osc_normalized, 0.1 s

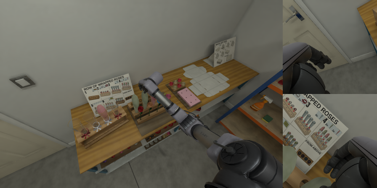R 563 -471 290, -2 0 -100, 97 -22 -2, 23, tips 15 28 124, 22 66 126, 5 65 125, -11 40 66, -27 38 59. L 476 359 253, 0 0 -100, -100 0 0, 96, tips 15 12 123, 26 -105 124, 5 -106 125, -16 -106 122, -40 -102 103. Base. Head -48 52. Camera 210 -56 944, 41 -46 -79, -74 -67 0

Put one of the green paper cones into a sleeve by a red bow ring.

[0.000, 0.000, 0.000, 0.000, 0.000, 0.000, 0.56, 0.000, 0.014, 0.000, 0.000, -0.013, 0.000, 0.000, -0.010, 0.003, 0.000, 0.000, 0.000, 0.000, 0.000, 0.000, 0.000, 0.000, 0.000, 0.000, 0.000, 0.000, -1.00, 0.000, 0.000, 0.000, 0.000, 0.000, 0.000, 0.000, 0.000, 0.000, 0.000, 0.000, 0.000, 0.000, 0.000, 0.000, 0.000, 0.000, 0.000, 0.000, 0.000]
